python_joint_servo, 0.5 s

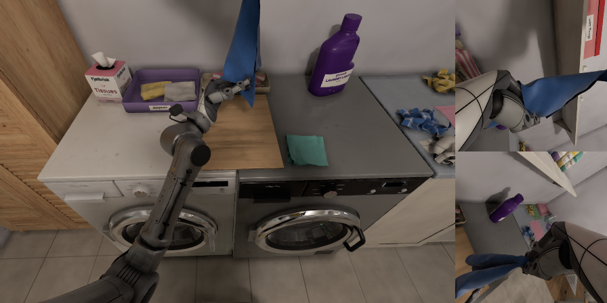R joints 137 16 -125 51 125 -110 94, 666 -58 467, -27 -14 -95, 45 -89 0, 0, tips 17 45 135, 26 55 136, 7 52 134, -11 51 131. L joints 19 0 -21 114 35 -25 83, 643 -45 243, 14 -92 37, -99 -15 0, 0, tips 17 -42 134, 25 -56 136, 7 -57 135, -11 -57 131. Torso joints 703. Base. Head 0 49. Camera 134 1 548, 66 0 -75, 0 -100 0
right.servo_j([2.386, 0.272, -2.177, 0.882, 2.184, -1.923, 1.637])
right.gripper.move(0.000)
right.move_thumb(0.017, 0.045, 0.135)
right.move_index(0.026, 0.055, 0.136)
right.move_middle(0.007, 0.052, 0.134)
right.move_ring(-0.011, 0.051, 0.131)
left.servo_j([0.332, -0.004, -0.364, 1.984, 0.615, -0.431, 1.444])
left.gripper.move(0.000)
left.move_thumb(0.017, -0.042, 0.134)
left.move_index(0.025, -0.056, 0.136)
left.move_middle(0.007, -0.057, 0.135)
left.move_ring(-0.011, -0.057, 0.131)
torso.move(0.703)
base.move(0.000, 0.000, 0.000)
head.move(0.000, 0.851)

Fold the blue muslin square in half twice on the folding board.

right.servo_j([2.477, 0.422, -2.174, 1.208, 2.149, -1.695, 1.652])
right.move_thumb(0.020, 0.067, 0.126)
right.move_index(0.022, 0.040, 0.130)
right.move_middle(0.006, 0.048, 0.132)
left.servo_j([0.401, 0.169, -0.391, 2.058, 0.543, -0.593, 1.584])
left.move_thumb(0.018, -0.049, 0.133)
left.move_index(0.024, -0.050, 0.134)
left.move_middle(0.007, -0.051, 0.134)
left.move_ring(-0.011, -0.052, 0.131)
